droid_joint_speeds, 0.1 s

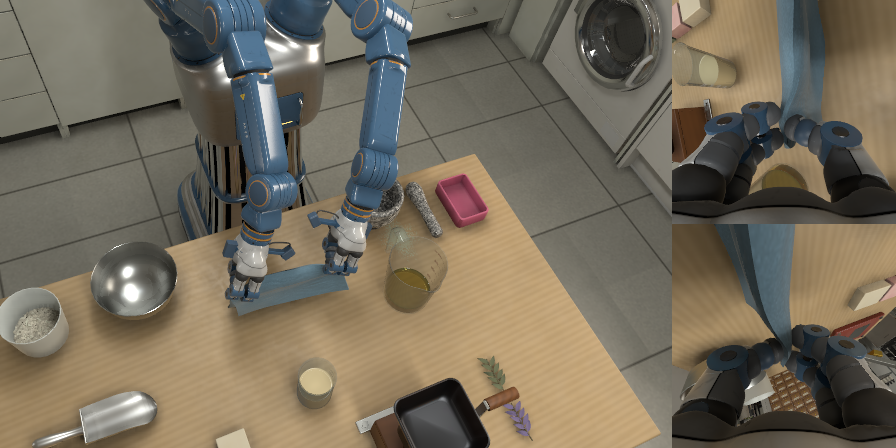R joints -21 65 -39 67 -22 38 30, 676 -251 121, 33 -44 -84, 91 -8 40, 2, tips 0 -12 111, 15 14 115, -15 12 115. L joints -4 71 19 53 -21 39 8, 692 -54 120, 32 -44 -84, -91 8 -40, 1, tips 0 12 111, 14 -12 115, -15 -11 114. Torso joints 256. Camera 1215 -388 1238, -46 28 -84, 40 91 9

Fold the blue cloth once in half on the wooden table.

[0.00, 0.01, 0.00, -0.01, 0.00, 0.01, 0.00, 0.99, 0.000, 0.000, 0.000, 0.000, 0.000, 0.000, 0.000, 0.000, 0.000, 0.00, 0.00, 0.00, -0.01, 0.00, 0.01, 0.00, 1.00, 0.000, 0.000, 0.000, 0.000, 0.000, 0.000, 0.000, 0.000, 0.000, 0.000]
